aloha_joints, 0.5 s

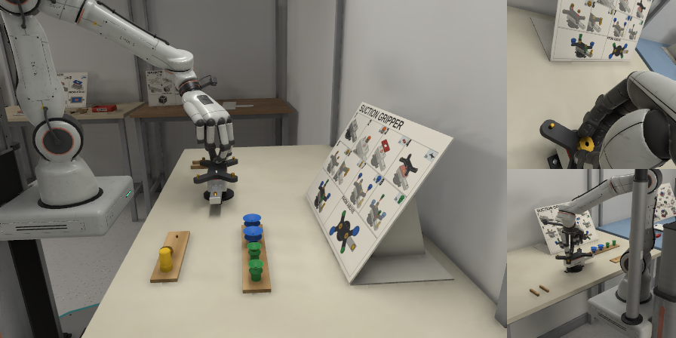R joints -22 -11 132 -62 64 80, 483 42 960, 1 1 -100, 65 -76 0, 16, tips 23 47 176, 34 84 178, 8 83 178, -15 61 79, -31 60 72. Torso joints 455. Base. Camera 559 -977 1253, 3 95 -31, 100 -4 -2
[-0.381, -0.189, 2.305, -1.077, 1.110, 1.394, 0.12, 0.023, 0.047, 0.176, 0.034, 0.084, 0.178, 0.008, 0.083, 0.178, -0.015, 0.061, 0.079, -0.031, 0.060, 0.072, 0.455, 0.000, 0.000, 0.000]

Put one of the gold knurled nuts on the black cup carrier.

[-0.366, 0.195, 1.882, -1.051, 1.868, 1.851, 0.01, 0.023, 0.061, 0.172, 0.033, 0.077, 0.176, 0.008, 0.077, 0.175, -0.015, 0.062, 0.079, -0.030, 0.059, 0.073, 0.455, 0.000, 0.000, 0.000]
